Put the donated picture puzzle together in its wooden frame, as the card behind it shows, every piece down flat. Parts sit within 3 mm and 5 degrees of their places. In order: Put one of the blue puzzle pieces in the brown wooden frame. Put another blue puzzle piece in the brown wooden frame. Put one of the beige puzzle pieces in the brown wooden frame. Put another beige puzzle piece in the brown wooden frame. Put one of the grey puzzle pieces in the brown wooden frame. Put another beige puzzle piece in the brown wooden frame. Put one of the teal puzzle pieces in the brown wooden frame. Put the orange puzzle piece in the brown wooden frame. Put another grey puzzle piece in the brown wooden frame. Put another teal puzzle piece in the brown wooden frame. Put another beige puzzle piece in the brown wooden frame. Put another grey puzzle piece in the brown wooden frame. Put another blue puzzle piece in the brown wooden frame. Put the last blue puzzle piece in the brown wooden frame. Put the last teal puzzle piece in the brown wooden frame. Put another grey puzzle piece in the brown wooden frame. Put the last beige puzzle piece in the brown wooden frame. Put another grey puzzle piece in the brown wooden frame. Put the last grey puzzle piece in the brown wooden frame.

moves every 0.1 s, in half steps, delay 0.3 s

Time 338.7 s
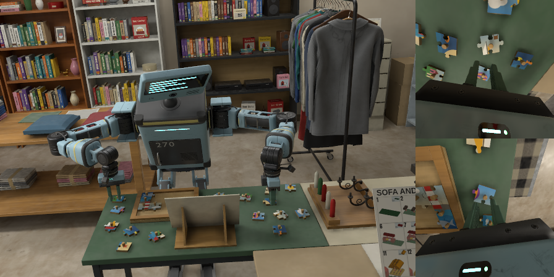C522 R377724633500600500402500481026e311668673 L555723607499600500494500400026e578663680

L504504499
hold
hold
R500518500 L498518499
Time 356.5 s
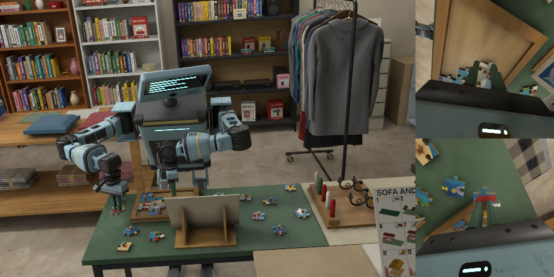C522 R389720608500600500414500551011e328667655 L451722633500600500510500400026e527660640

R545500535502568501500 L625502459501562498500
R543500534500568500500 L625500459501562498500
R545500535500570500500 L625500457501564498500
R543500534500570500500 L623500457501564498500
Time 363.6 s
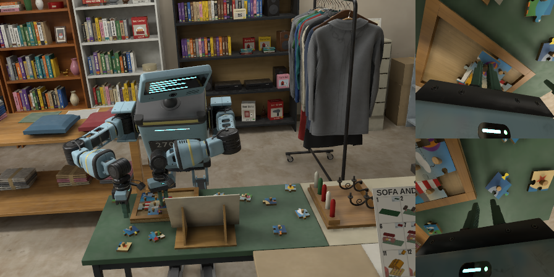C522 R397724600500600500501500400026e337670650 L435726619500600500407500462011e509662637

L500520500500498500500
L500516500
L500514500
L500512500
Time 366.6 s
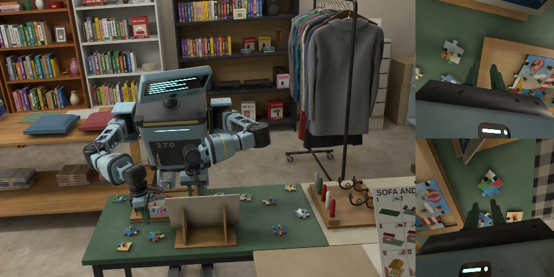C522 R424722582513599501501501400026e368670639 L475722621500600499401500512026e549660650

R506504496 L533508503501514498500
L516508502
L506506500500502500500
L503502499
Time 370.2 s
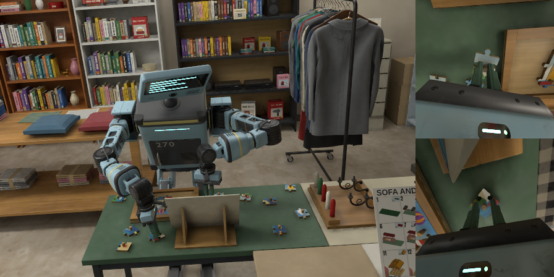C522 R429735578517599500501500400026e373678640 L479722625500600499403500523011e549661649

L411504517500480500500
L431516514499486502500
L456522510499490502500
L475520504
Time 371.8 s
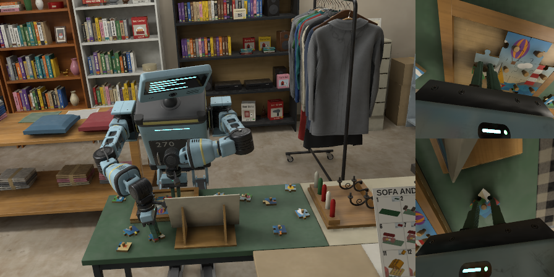C522 R429735578517599500501500400026e373678640 L447730631500600500400500499011e523665639

L500508500
L500506500
hold
L500502500
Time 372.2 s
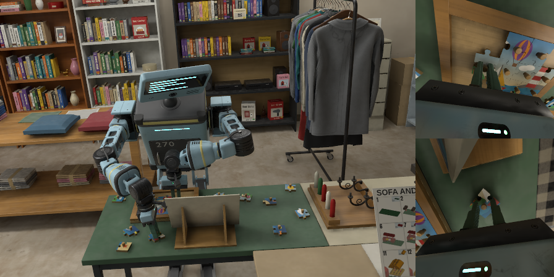C522 R429735578517599500501500400026e373678640 L447733631500600500400500498011e523666639

hold
hold
R500502500500500500474 L500500500500500500515
hold
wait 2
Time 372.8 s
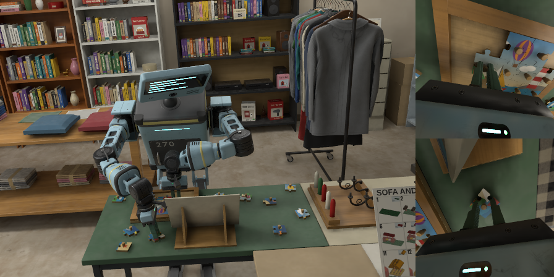C522 R429735578517599500501500400018e373678640 L447733631500600500400500498016e522666639

R500494500 L500492500
R500476500 L500474500
R497456501501496498500 L508458501
R494444506500488500500 L520448503
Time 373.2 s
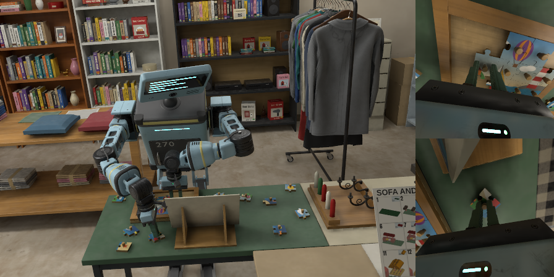C522 R429735578517599500501500400011e373678640 L447733631500600500400500498026e523666639

R486444510500474500500 L542458506
R480452514500462500500 L566478511e563480520
R474468520500450500500 L588496514
R470486525500440500500 L604500518
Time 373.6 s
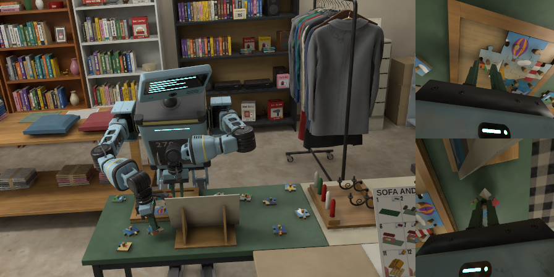C522 R428726579517599501508500400011e371674639 L450724632500600500400500498026e525662640

R468496529503436499500 L613502521
R471500534502434501500 L614500519
R475500536500434500500 L614500519
R480500539500434500500 L614500519e595498585
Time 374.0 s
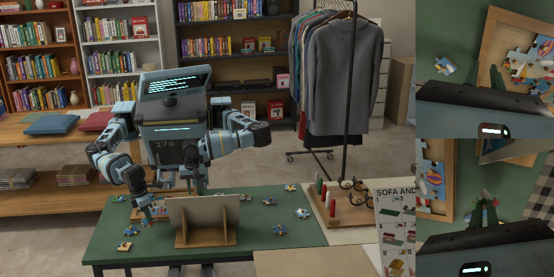C522 R421720585515598509552500414011e364671640 L474722636500600500400500498026e549660650

R485500541502434501500 L614500519e588496593
R494500542502434501500 L612500518
R500500542500434500500 L608500519
R506498542500434500500 L600500518
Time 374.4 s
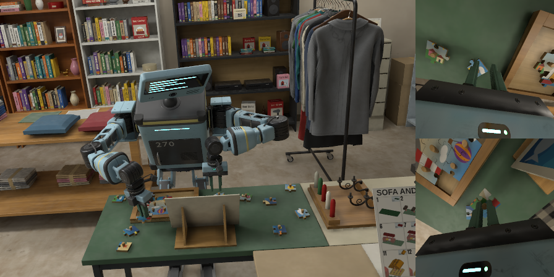C522 R417720593509599515586500450011e359671641 L498722640499600499400499498026e570660668

R510500544501434498500 L584502515
R513500543501434498500 L562506509
R515500541502434501500 L542510506
R520500539502436501500 L525510502
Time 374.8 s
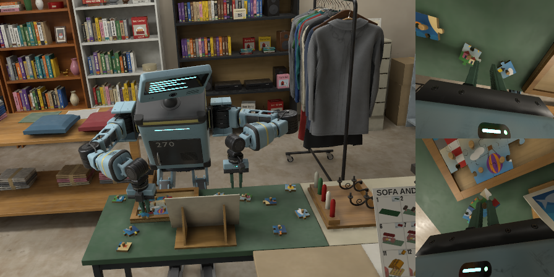C522 R418720603501599517600500498011e357671641 L520723644499600500400499499026e582662689

R523500538500436500500 L513508500
R521500537500434500500
R523500538501434498500
R525500538501434498500e515478495
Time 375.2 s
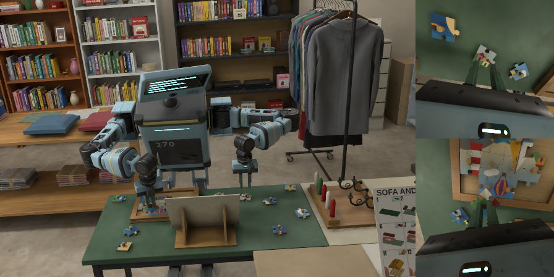C522 R422720612492598515589500546011e359671641 L526724645500600500400500498026e585664695

R525500536500436500500e515464495
R526498535500436500500
R526500535503434499500
R525500536502434501500
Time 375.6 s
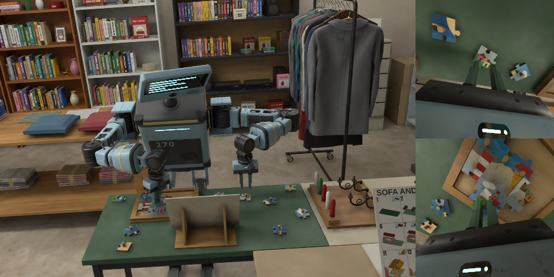C522 R426720619486599510561500579011e361669640 L526725645500600500400500498026e585664695

R526500535500436500500
R528500535501434498500
R528500535501434498500
R529500533500434500500
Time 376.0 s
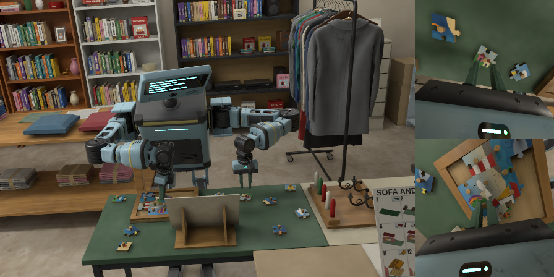C522 R433720627482598502510500600011e367666639 L526725645500600500400500498026e585664695

R529500533500434500500
R529498533501436498500
R527498533501438498500
R524500530500442500500e513490498
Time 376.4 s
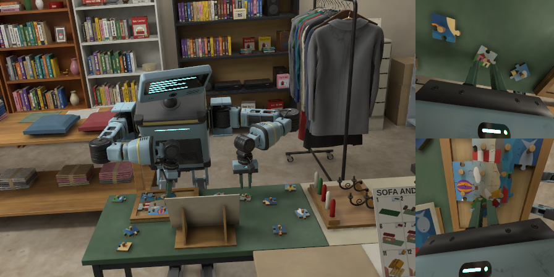C522 R439721635484598493460500592011e371665639 L526725645500600500400500498026e585664695

R521506524500452500500
R517514519500464500500
R510520514501476498500
R506520508501486498500
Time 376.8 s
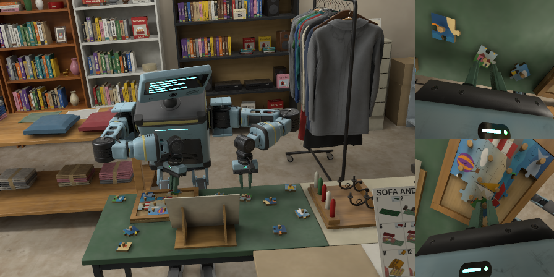C522 R444721641488598487426500567011e375664638 L526725645500600500400500498026e585664695

R503514503500494500500
hold
hold
R498500499500500500500
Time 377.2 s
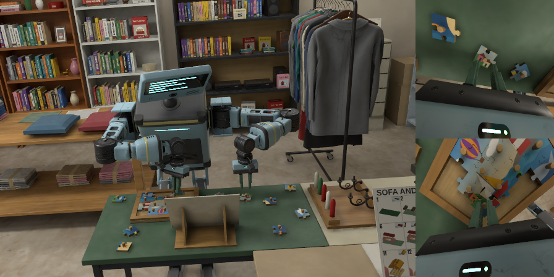C522 R446725643490599486418500557011e375666638 L526725645500600500400500498026e585664695

hold
R500498500500494500500 L500510500
R502494501500482500500 L500526500
R502500501500482500500 L500538500
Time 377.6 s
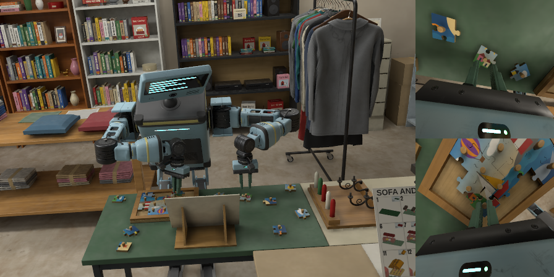C522 R446725643490598486418500557011e375666638 L526725645500600500400500498026e585664695

R500512500500490500500 L499544502
R500520500 L498538499e498502493
R500518500 L500528500
R500516500 L500518500
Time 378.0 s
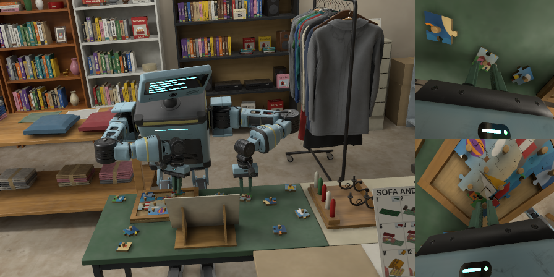C522 R446725643492598485412500548011e375666638 L526732645500600500400500498026e584666694

R500514500 L499512502
R500512500 L500506500
R500512500
R500510500
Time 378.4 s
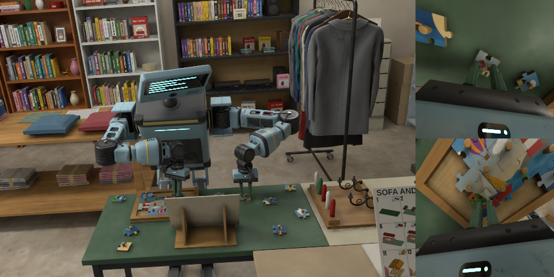C522 R446729643492598485412500548011e375668638 L526736645500600500400500498026e584666693

R500508500
hold
R500502500
hold
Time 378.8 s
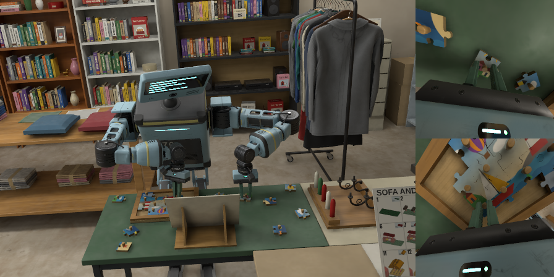C522 R446731643492598485412500548011e375670638 L526737645500600500400500498026e584666693

hold
R500502500500500500515 L500500500500500500474
hold
hold
hold
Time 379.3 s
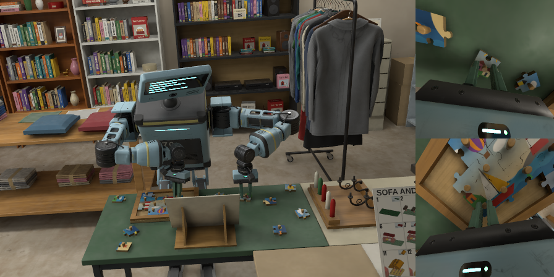C522 R446731643492598484412500548011e375670638 L526737645500600500400500498018e584666693

R500490500 L500492500
R500474500 L500474500
R494460494500502500500 L492458497
R485454482500506500500 L478448496500498500500
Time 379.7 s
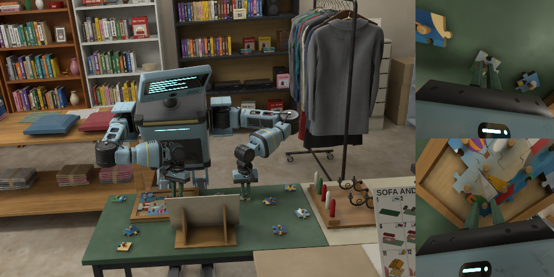C522 R446731643492598485412500548026e375670638 L526737645500600500400500498011e584666693

R472464465503510499500 L457446491500494500500
R455484446505516498500 L433450487500492500500
R441496428505520498500 L413464482502490501500e455476412
R429500418506524496500 L397484479502486501500
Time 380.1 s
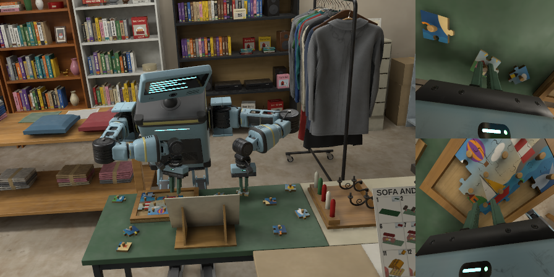C522 R443722639492599486414500551026e371665639 L521726644500600499400500496011e583663690

R425502412506526496500 L389496478500486500500
R424502409506526496500 L385500478500486500500
R424500409504526495500 L385502478500486500500
R424500409504526495500 L385502478499486502500e404492417
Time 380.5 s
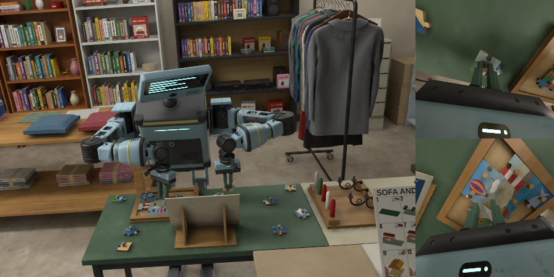C522 R428722622493599492424500566026e357666641 L500721639500600500401500487011e570660669

R428502415504524495500 L393500479499486502500
R434502422504522495500 L403498481499488502500
R444502436504518495500 L419506484499490502500
R458504449503514492500 L437514486497492501500
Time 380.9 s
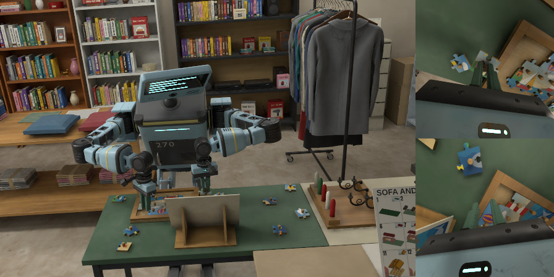C522 R414722605495600496437500577026e350666644 L478721635501600500403501478011e555659654

R471508467502510494500 L458520492498494499500
R483508481501506498500 L476520496
R493506491 L490516499
L496508499499500502500
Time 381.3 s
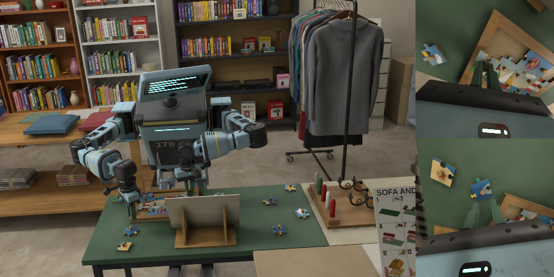C522 R402723592500600500448500585026e347668645 L461724632501600500405501470011e536661643

L500502500
hold
hold
R500518500 L500510500
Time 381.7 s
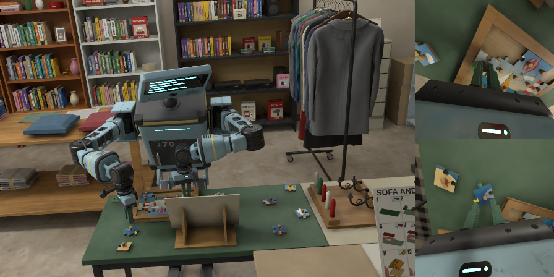C522 R401724590500600500448500586026e347668645 L459726631500600500405500470011e535662643

R500536500 L502520501
R500546500 L502522501
R500542500 L501516498
R502534501 L500512500
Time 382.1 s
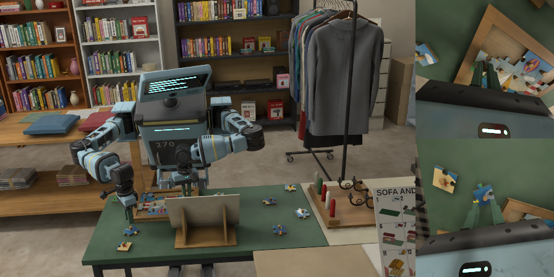C522 R401728590500600500448500586026e347670645 L460728632500600500405500470011e535663643

R500524500 L499512502
R500516500 L500512500
R500508500 L500512500e496500499
Re501494498 L500510500
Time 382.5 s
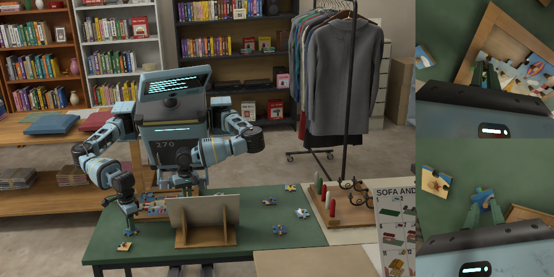C522 R401735590500600500448500586026e347674645 L460731632500600500405500470011e535665643

R500502500 L499506497
hold
L500502500
hold
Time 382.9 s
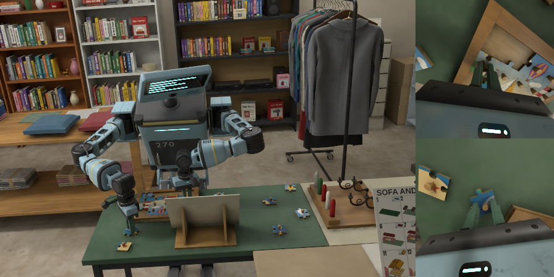C522 R401736590500600500448500586026e347673645 L460733631500600500405500470011e534665642

hold
R500502500500502500474 L500502500502500501515
hold
L500502500500500500500
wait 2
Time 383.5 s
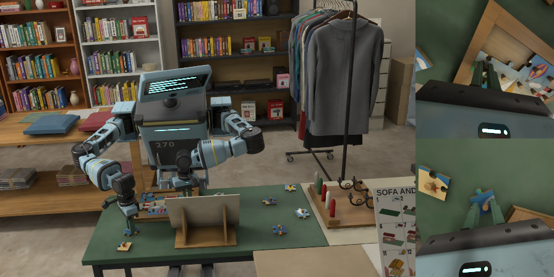C522 R401736590500600500449500586017e347674645 L459733631500600500405500470020e534666642

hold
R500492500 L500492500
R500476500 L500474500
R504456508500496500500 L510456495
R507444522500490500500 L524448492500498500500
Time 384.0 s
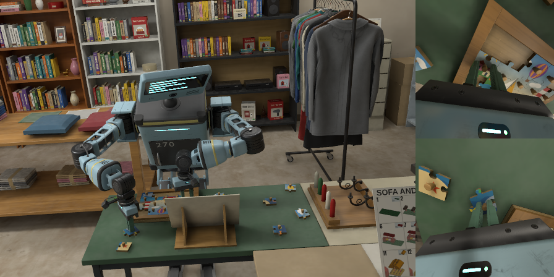C522 R401736590500600500449500586011e347673645 L459733632500600500405500470026e534665642

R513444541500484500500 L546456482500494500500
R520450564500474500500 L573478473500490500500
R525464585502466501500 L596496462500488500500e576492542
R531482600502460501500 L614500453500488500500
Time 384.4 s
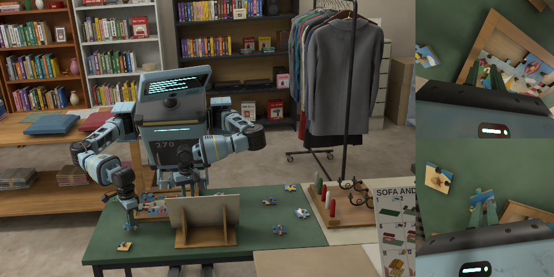C522 R402726594500600500445500583011e344668646 L463724630500600500405500469026e540660645

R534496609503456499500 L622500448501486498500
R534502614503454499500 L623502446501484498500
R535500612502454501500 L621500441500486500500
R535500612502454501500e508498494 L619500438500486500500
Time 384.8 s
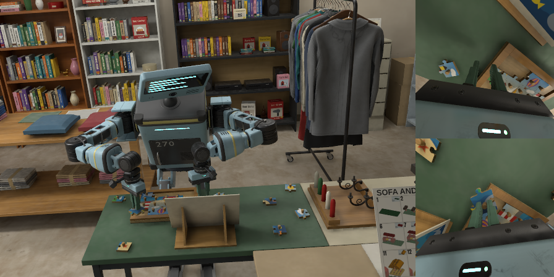C522 R408720613500600499425500566011e339666649 L485722621500600500408500460026e556660655

R534500607503456499500e512498491 L619500434499486497500e527496531
R529500599503460499500e520500490 L616500431499486497500
R524506583501468498500e520504490 L613498427499484497500
R520516564500474500500 L613502425501484498500
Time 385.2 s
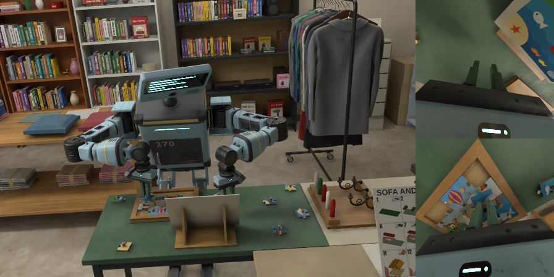C522 R415720637499600499407500537011e340666648 L511723609499600501413500450026e566661663

R514522543502482501500 L607500425498486499500
R508522524502490501500 L595500430498488499500
R502516511 L576502440499490497500
R501508504501498498500 L557506452499492497500
